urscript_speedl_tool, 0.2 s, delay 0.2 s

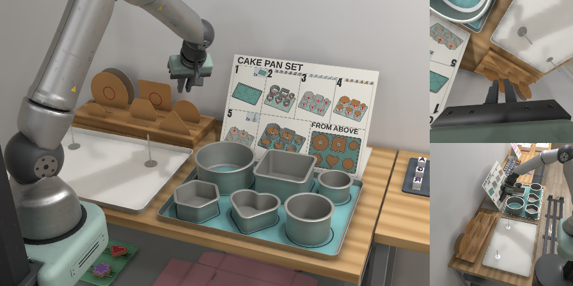R -108 672 1515, -24 85 47, -95 -9 -31, 12. Base. Camera 1736, -2 49 87, 100 3 0

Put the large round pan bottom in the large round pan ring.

speedl(in_tool([-0.179, 0.115, 0.094, -0.17, -0.12, -0.58]), a=5)
rq_move(226)
set_base([0.000, 0.000, 0.00])
